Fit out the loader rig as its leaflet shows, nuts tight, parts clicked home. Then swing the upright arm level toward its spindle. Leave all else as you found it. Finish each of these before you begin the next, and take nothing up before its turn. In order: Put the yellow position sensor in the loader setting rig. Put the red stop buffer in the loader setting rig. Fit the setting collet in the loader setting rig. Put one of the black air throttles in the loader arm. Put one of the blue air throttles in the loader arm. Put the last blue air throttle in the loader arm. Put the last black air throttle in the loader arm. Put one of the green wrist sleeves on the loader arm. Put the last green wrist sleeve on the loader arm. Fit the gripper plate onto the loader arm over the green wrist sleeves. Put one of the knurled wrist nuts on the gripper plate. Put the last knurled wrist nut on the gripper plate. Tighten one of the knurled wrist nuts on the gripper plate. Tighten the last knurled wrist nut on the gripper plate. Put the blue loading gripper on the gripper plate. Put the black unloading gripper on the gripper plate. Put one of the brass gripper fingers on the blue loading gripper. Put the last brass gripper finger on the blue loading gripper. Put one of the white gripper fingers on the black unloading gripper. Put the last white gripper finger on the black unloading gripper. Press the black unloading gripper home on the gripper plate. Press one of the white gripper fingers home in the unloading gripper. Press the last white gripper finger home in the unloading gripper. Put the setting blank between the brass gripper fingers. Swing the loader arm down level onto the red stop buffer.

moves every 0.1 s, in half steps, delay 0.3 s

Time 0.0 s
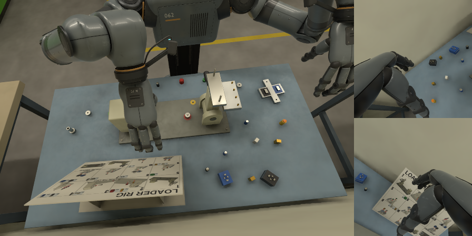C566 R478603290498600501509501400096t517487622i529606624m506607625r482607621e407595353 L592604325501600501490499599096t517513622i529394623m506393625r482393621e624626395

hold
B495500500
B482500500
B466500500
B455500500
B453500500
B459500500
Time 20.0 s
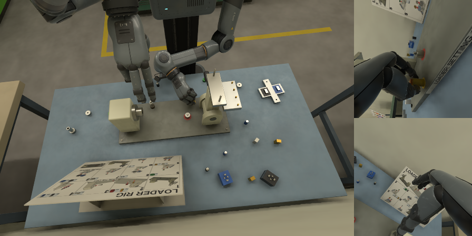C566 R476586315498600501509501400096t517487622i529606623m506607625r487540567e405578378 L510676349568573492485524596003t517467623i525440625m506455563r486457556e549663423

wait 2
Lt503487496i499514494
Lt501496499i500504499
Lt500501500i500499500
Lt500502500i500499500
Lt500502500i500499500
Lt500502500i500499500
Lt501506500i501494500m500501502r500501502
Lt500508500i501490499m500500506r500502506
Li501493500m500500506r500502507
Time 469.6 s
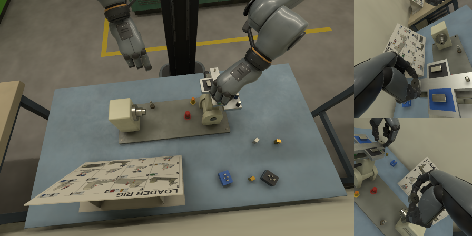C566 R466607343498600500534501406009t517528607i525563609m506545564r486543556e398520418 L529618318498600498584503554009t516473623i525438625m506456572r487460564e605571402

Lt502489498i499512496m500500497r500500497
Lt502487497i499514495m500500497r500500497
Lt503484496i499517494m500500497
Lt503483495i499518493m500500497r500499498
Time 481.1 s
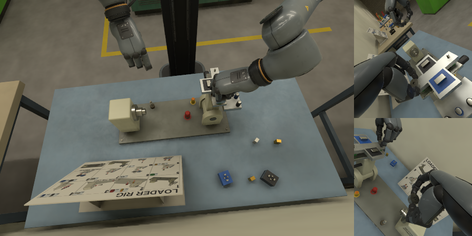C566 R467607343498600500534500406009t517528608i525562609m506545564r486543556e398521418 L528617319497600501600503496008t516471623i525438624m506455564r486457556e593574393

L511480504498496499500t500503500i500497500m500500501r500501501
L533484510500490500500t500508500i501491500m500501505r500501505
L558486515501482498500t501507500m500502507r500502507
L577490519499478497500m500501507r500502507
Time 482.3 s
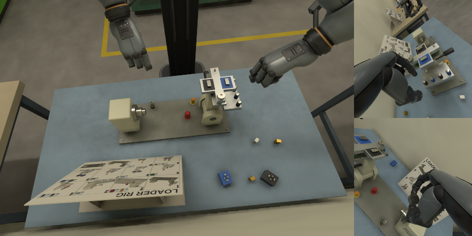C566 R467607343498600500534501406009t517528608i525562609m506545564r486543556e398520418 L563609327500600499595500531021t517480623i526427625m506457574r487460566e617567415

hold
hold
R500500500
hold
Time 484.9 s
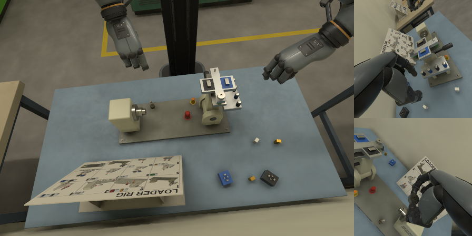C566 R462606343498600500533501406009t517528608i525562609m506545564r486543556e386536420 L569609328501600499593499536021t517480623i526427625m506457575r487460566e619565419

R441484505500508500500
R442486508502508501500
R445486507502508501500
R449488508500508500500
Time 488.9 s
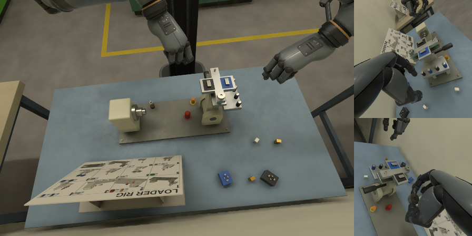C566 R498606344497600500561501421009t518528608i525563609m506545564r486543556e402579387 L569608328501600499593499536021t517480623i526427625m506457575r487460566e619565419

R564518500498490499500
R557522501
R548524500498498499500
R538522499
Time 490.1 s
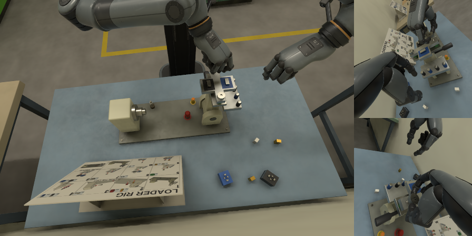C566 R525618344498600500570501429009t518528608i525563609m506545564r486543556e422584378 L569609328501600499593499536021t517480623i526427625m506457575r487460566e619565419

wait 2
R500500500
R500502500
R500504500
R500506500
R500506500
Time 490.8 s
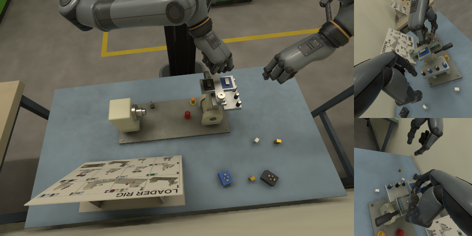C566 R525618344498600499570501429009t518528608i525563609m506545564r486543556e422584378 L569609328501600499593499536021t517480623i526427625m506457575r487460566e619565419

R500504500
R502504501
R501506503
R499506502
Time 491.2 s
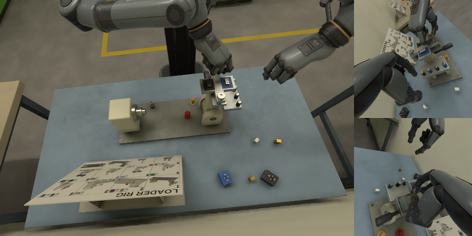C566 R525619344498600499570501429009t518528608i525563609m506545564r486543556e422585378 L569609328501600499593499536021t517480623i526427625m506457575r487460566e619565419

R498504499
R500504500
R500506500
hold
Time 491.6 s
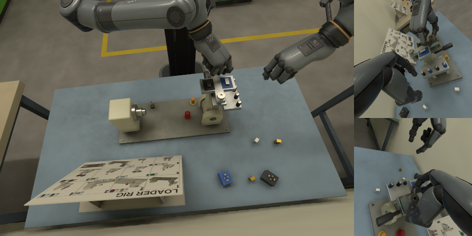C566 R525621344498600499570501429009t518528608i525563609m506545564r486543556e421585378 L569609328501600499593499536021t517480623i526427625m506457575r487460566e619565419

R500504500
R500504500
R500504500
R500504500502500501500
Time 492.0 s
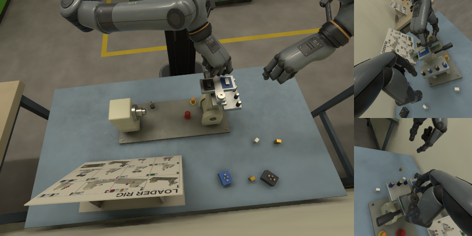C566 R525622344498600499570501429009t518528608i525563609m506545564r486543556e421586378 L569609329501600499593499536021t517480623i526427625m506457575r487460566e619565419

R500500500500500500500
R500500500500500500500
hold
hold
hold
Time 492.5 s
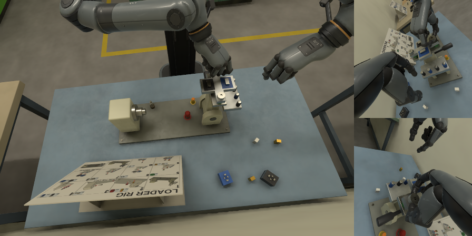C566 R525622344498600500570501429009t518528607i525562609m506545564r486543556e421586378 L569608329501600499593499536021t517480623i526427625m506457575r487460566e619565419

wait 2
R500500500500512500500
R499502502502526501500
R499502502502544501500
R499502502499560502500
R498502503499568502500
R498500503499570502500
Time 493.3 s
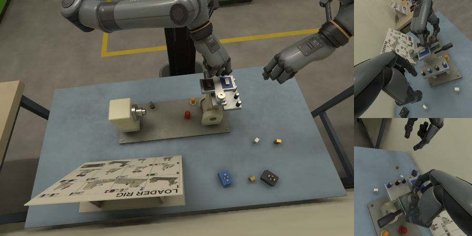C566 R525622345498600501556502417009t518528607i525563608m506545564r486543556e424585377 L569608329501600499593499536021t517480623i526427625m506457575r487460566e619565419

R498502503499570502500
R498502503499570502500
R498502503499570502500
R500502504501570503500
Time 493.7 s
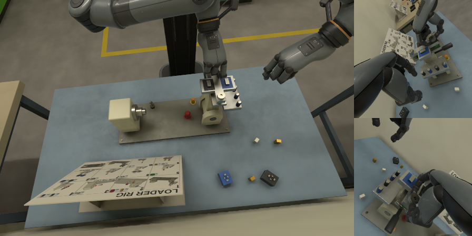C566 R525622345498600501508502400009t518528607i525563608m506545564r486543556e433583374 L569609328501600499593499536021t517480623i526427625m506457575r487460566e619565419

R500502504502570501500
R501502505502568501500
R501502505501568503500
R501500503499568502500
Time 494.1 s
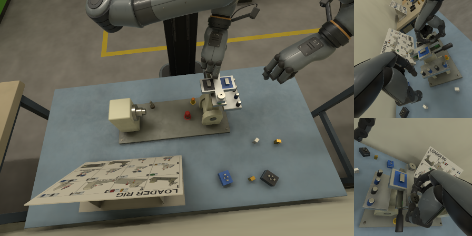C566 R525622346499600502463502407009t518528607i525563609m506545564r486543556e444583373 L569609328501600499593499536021t517480623i526427625m506457575r487460566e619565419

R501500503500558500500
R501500503500542500500
R499500502502524501500t500504499
R499500502502510501500
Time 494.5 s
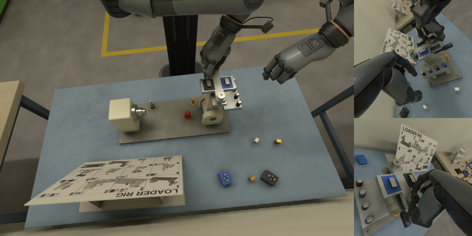C566 R525622347500600502419501441009t518528607i525563609m506545564r486543556e458568371 L569609329501600499593499536021t517480623i526427625m506457575r487460566e619565419

R499500502500502500500
hold
Rt501503499i500495498e500492500 Le502500501
Rt500501499i500498499
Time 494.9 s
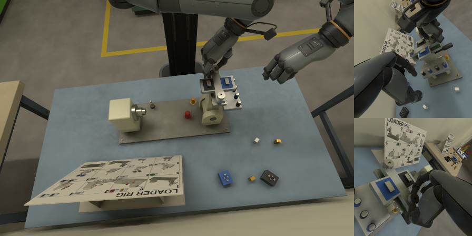C566 R526622347499600503413501451009t517528607i525563609m506545564r486543556e461564372 L569609328501600499593499536021t517480623i526427625m506457575r487460566e619565419

Rt500499500i500501500
Ri500501500
Rt500498500i500501500
R500500500t500497500i500502500
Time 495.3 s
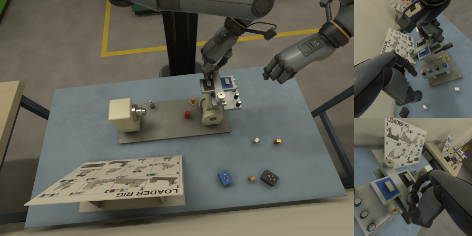C566 R526622347499600503413501450011t517527607i526564609m506545564r486543556e461563372 L569609328501600499593499536021t517480623i526427625m506457575r487460566e619565419

Rt500496500i500503500
Ri500503500
Rt500499500i500503500m500499504r500498504
Rm500498507r500497506
Rm500499508r500498507
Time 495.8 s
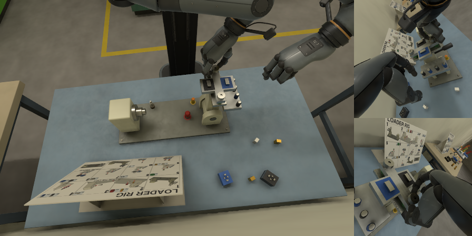C566 R526622347500600503413501450016t517524607i526567609m506545564r486543556e461563372 L569609328501600499593499536021t517480623i526427625m506457575r487460566e619565419

Rm500500506r500499506
Rm500501504r500500504
Rr500500503
R500498500
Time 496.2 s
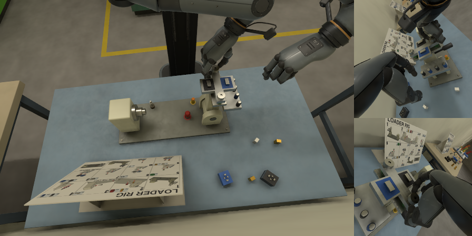C566 R526622347500600503413501450016t517523607i526569609m506543570r487540562e461563372 L569609328501600499593499536021t517480623i526427625m506457575r487460566e619565419

R500492500m500500501e503486499
R500484500
R498478499e500476500
R496474500500498500500e497466501
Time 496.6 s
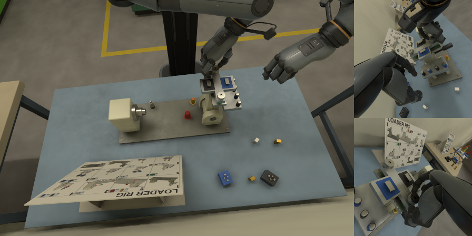C566 R526622347500600503413501450017t517523607i526569609m506544574r487540566e461562372 L569609328501600499593499536021t517480623i526427625m506457575r487460566e619565419

R490474501500494500500e488458500
R479478500500484500500e470456499 L497498501500498500500
R467480497500476500500e459450499 L495498501500494500500
R458484497500472500500e446452501 L490500506500488500500
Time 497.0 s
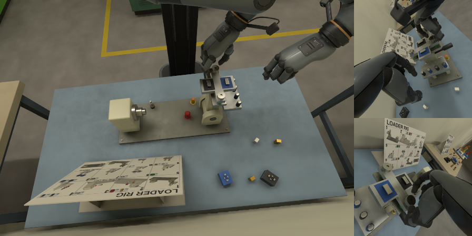C566 R525617347500600503414501449017t517523607i526569609m506544575r487540566e460556372 L569609329501600499593499536021t517480623i526427625m506457575r487460566e619565419

R454484496500468500500e440450504 L485498510500480500500
R454486496500466500500 L481498512500474500500
R455484497500468500500 L479500513500470500500
R454486496500468500500 L477500512500466500500
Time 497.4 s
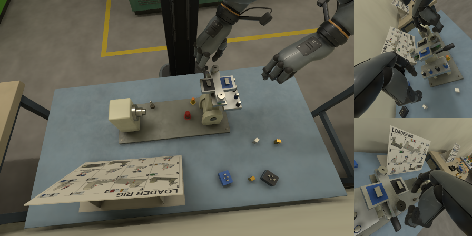C566 R519613346499600502423501437017t517523607i526569609m506544575r487540566e453547372 L568608329501600499592499540021t517480623i526427625m506457575r487460566e619564420

R452488495500466500500 L477500512500466500500
R452490495500466500500 L477500512500468500500
R451494497500468500500 L477498512498468499500
R451496497500468500500 L476498514499468502500
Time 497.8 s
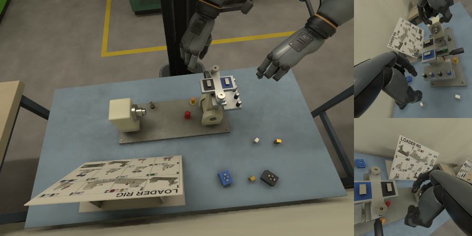C566 R508610345499600502444501417017t517523607i526569609m506544575r487540566e434540375 L563608332501600500579499562021t517480623i526427625m506457575r487460566e622561426

R451498497500466500500e422506531 L476498514499468502500
R449498496500466500500 L476500514500468500500
R448498498500468500500 L477500512500466500500
R448498498500468500500 L475500511500466500500
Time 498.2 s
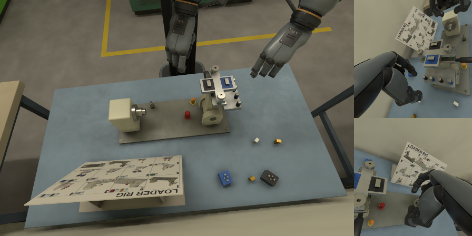C566 R497609344499600501466501406017t517523607i526569609m506544575r487540566e417539380 L558608335501600500561499579021t517480623i526427625m506457575r487460566e623560429

R450500499500466500500 L472502512500468500500
R451500497500466500500 L471500511500468500500
R451498497502468501500 L470502508500468500500
R449498496502468501500 L470502508500468500500
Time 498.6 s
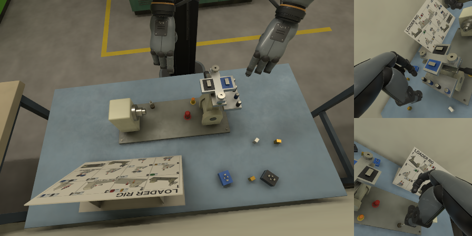C566 R486609344498600500491500400017t517523607i526569609m506544575r487540566e401540390 L553608337501600500540499592021t517480623i526427625m506457575r487460566e623561428

R450500494501468498500 L471502511500466500500e487510470
R454500496501470498500 L468502511500466500500
R459498499500472500500 L469502510500468500500
R470500499500480500500 L469504510500468500500
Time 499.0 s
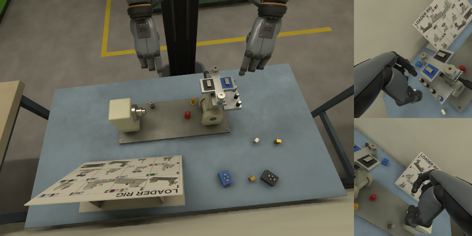C566 R475608343498600500516501401017t517523607i526569609m506544575r487540566e389541403 L546609339501600501516499599021t517480623i526427625m506457575r487460566e620564422

R485500498500490500500 L469502510500468500500
R494500499500496500500 L469502510500468500500
L472502509500468500500
L470502508500468500500
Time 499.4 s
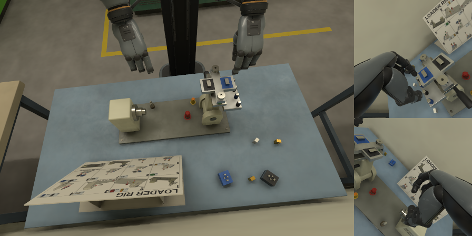C566 R467608342498600500533501406017t517523607i526569609m506544575r487540566e384541411 L540609342501600500491500600021t517480623i526427625m506457575r487460566e615568413

L469504510501470498500
L474506508501474498500
L478510506500478500500e470506471
L484514504500482500500
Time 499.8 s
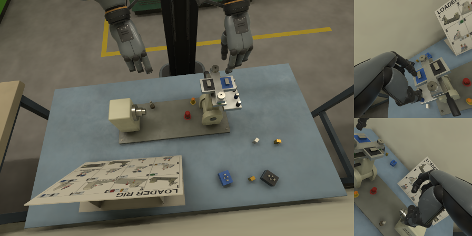C566 R467608342498600500534501406017t517523607i526569609m506544575r487540566e384541411 L533610344500600501467499595021t517480623i526427625m506457575r487460566e607571404

L486512504500486500500
L491510504500490500500
L495506501500492500500
L497504501
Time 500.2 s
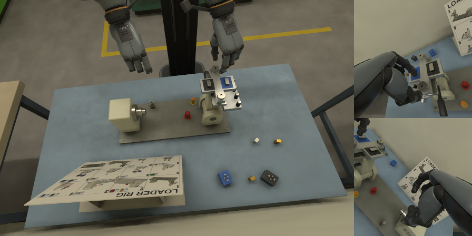C566 R466608342498600500534501406017t517523607i526569609m506544575r487540566e384542411 L529611345500600501454500589021t517480623i526427625m506457575r487460566e603573400

hold
hold
hold
L500502500
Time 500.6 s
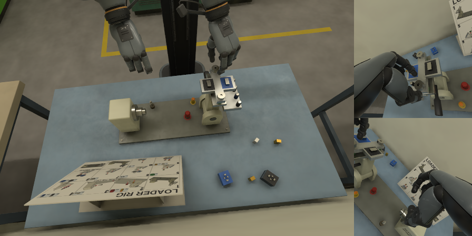C566 R466608342498600500534501406017t517523607i526569609m506544575r487540566e384541411 L528613345500600501449499586021t517480623i526427625m506457575r487460566e600574398

hold
L497506501
L496508502
L499510502
L501510503
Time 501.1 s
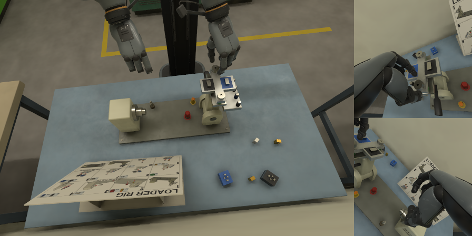C566 R467608342498600500534501406017t517523607i526569609m506544575r487540566e384541411 L528613345500600501449499586021t517480623i526427625m506457575r487460566e600575398

L502510501
L500508500
L500506500
L500504500
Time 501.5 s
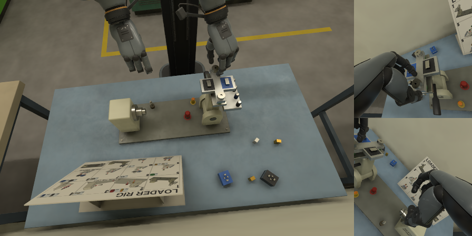C566 R466608342498600500534501406017t517523607i526569609m506544575r487540566e384541411 L527616346500600501449499586021t517480623i526427625m506457575r487460566e600576398

L500502500
hold
hold
hold
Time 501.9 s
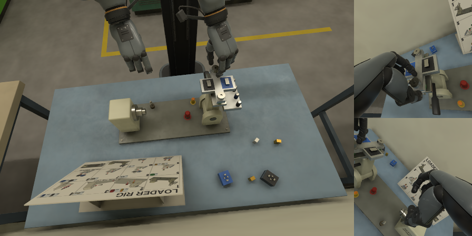C566 R466608342498600500534501406017t517523607i526569609m506544575r487540566e384541411 L527617346500600501449499586021t517480623i526427625m506457575r487460566e600576398

hold
L498500499
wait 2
Li500503500
Lt500496501i499507500
hold
Lt500496500i499507499
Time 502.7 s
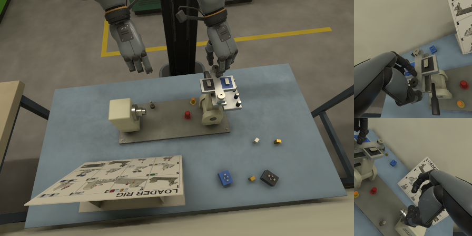C566 R466608342498600500534501406017t517523607i526569609m506544575r487540566e384541411 L527617346500600501449499586021t517480623i526428625m506457575r487460566e600576398

Lt500495500i499507500
Lt500495500i500502500
Lt500495500
Lt500499500i500504499
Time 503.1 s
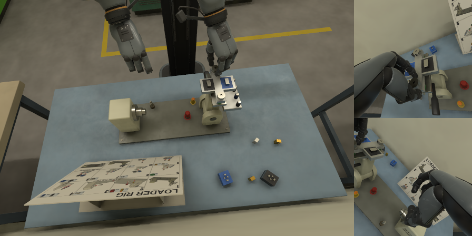C566 R467608342498600500534501406017t517523607i526569609m506544575r487540566e384541411 L527617346500600501449499586014t517476624i525435625m506457575r487460566e600576398

Lt500496499i499510498m500500499
Lt501492498i499514496m500500497r500500497
Lt501489497i499516495
Li499514495m500500497r500500497
Lm500500497r500500497
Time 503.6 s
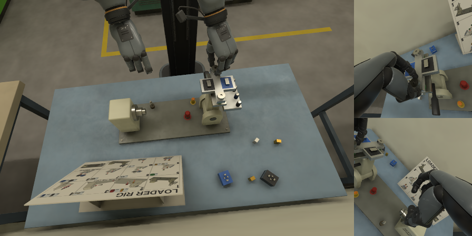C566 R467608342498600500534501406017t517523607i526569609m506544575r487540566e384541411 L527617345500600501449499586009t517473624i525437626m506457575r487460566e600576398

Lm500500497
Lm500500497r500500497
L501500503500502500500
L501502503500516500500t502489497m500500497r500499497
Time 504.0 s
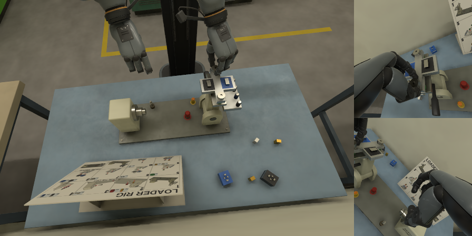C566 R466608342498600500534501406017t517523607i526569609m506544575r487540566e384541411 L527617345500600501449499586008t516472623i525438625m506456570r487460562e600576398

L499502502500534500500
L499502502500556500500m500500497r500499498
L500504500500576500500
L500502500500586500500
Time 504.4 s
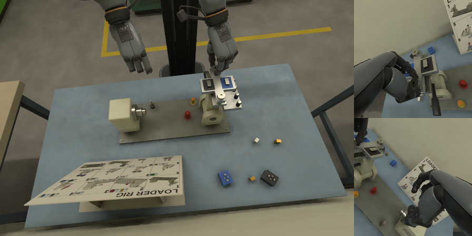C566 R466608342498600500534501406017t517523607i526569609m506544575r487540566e384541411 L527617345500600501460500591008t516472623i525438625m506456567r487459558e603575400

L500502500502588501500m500499498r500499499
L500502500502590501500
L500502500500590500500
L500502500500590500500
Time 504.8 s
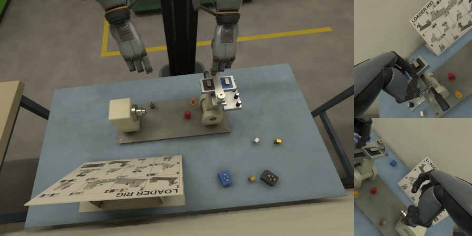C566 R467608342498600500534501406017t517523607i526569609m506544575r487540566e384542411 L527617345501600501518499598009t516473623i525438625m506456564r487458557e613571411

L498502499500588500500
L498504499501588503500
L498502499501588503500
L498502499500588500500
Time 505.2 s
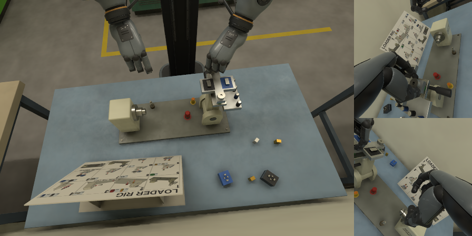C566 R466608342498600500534500406017t517523607i526569609m506544575r487540566e384541411 L526617344502600500575498566009t516473623i525439625m506455563r486457556e616566415

L498502499500588500500
L497502501502590501500
L497502501503590499500
L497502501501588498500
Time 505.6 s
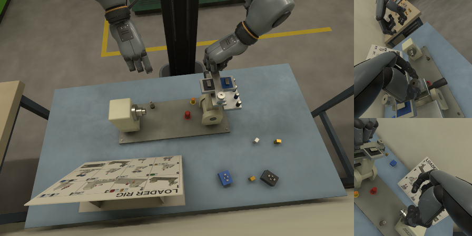C566 R467608342498600500534500406017t517523607i526569609m506544575r487540566e384541411 L526617344501600498600499508009t516473623i525439625m506455563r486457556e611567408

L497502501500588500500
L497502501500574500500
L496502500501556498500
L497502501501534498500
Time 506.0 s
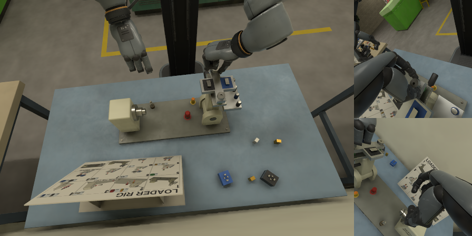C566 R467608342498600500534501406017t517523607i526569609m506544575r487540566e384541411 L525618345500600498588499452009t516473623i525439625m506455563r486457556e602571399

hold
hold
L497500498t501489498i499510497
Lt501496499i500504499
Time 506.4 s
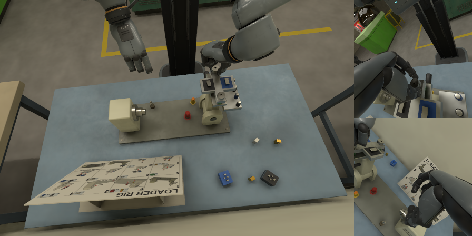C566 R467608342498600500534501406017t517523607i526569609m506544575r487540566e384541411 L525618345500600498565499424010t517473623i525439625m506455563r486457556e593572392

Lt500501500i500499500
L497500498500496500500t500501500
L497500498500480500500t499501500i500499500
L501500498500458500500t500502500i500498500
L503500499500432500500t500504500i501495500m500500501e552494537
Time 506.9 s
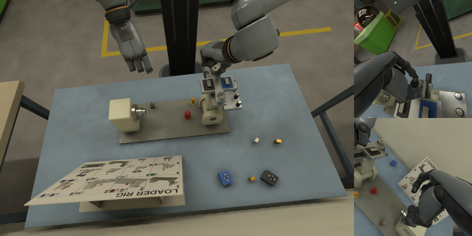C566 R467608342498600500534501406017t517523607i526569609m506544575r487540566e384542411 L525617345500600499566499425012t517475624i525438625m506455563r486457556e593572392

L503500499500412500500t500506500i501491500m500501505r500501505
L504500500499402502500i501493500m500502507
L503498499499400502500t500501500m500501507r500501505
L503500499499402502500t500498500m500500506r500501505e552472558
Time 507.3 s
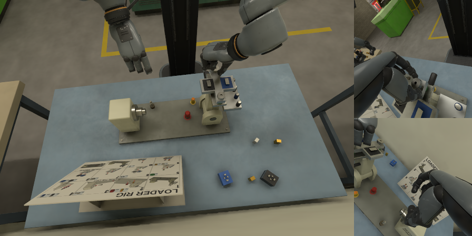C566 R466608342498600500534501406017t517523607i526569609m506544575r487540566e384542411 L524618344501600499589498455017t517478624i525434625m506456564r486458557e599572396

L503500499499402502500t500498500m500499504r500501505
L502500501499404502500m500499503
Re500502500 L501500503499408502500e518518529
L501500503497406501500
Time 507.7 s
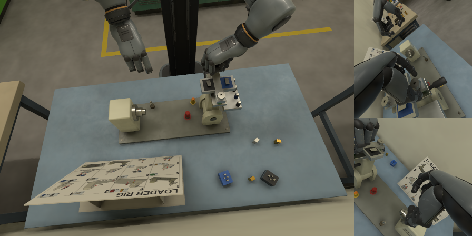C566 R467608342498600500534501406017t517523607i526569609m506544575r487540566e384542411 L526618344502600500593498536021t517480624i526428625m506457573r487460565e614566411

L501500503498404499500
L502500501498402499500
L502500501498400499500
L502500501498400499500
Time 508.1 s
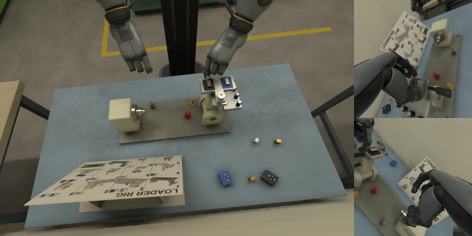C566 R467608342498600500534501406017t517523607i526569609m506544575r487540566e384542411 L526618344501600501556499583021t517479624i526428625m506456575r487460566e616569415

L501500503498402499500e441520438
L501500503499418497500
L500500500499438497500
L500500500499464497500e468506475
